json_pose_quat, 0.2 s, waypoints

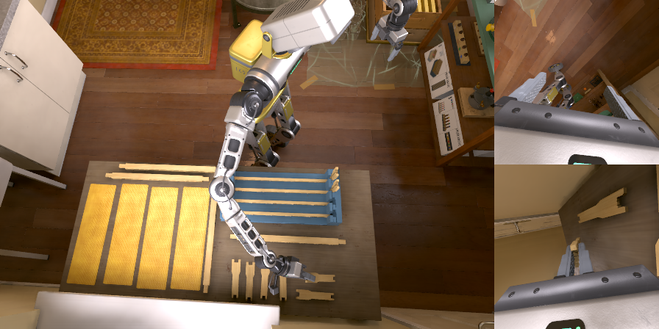R 545 -570 90, 83 18 -53, -48 -27 -84, 10. L 329 360 251, 0 0 -100, 87 -50 0, 110. Base. Camera 378 -642 1293, -22 25 -94, 83 55 -5
{"right": {"position": [0.545, -0.570, 0.090], "rotation": [0.352, -0.725, 0.490, -0.332], "gripper": 0.010}, "left": {"position": [0.329, 0.360, 0.251], "rotation": [0.000, 0.865, 0.501, -0.001], "gripper": 0.110}, "base": [0.000, 0.000, 0.000]}

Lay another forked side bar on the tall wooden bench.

{"right": {"position": [0.545, -0.571, 0.075], "rotation": [0.353, -0.724, 0.490, -0.333], "gripper": 0.000}, "left": {"position": [0.329, 0.360, 0.250]}}
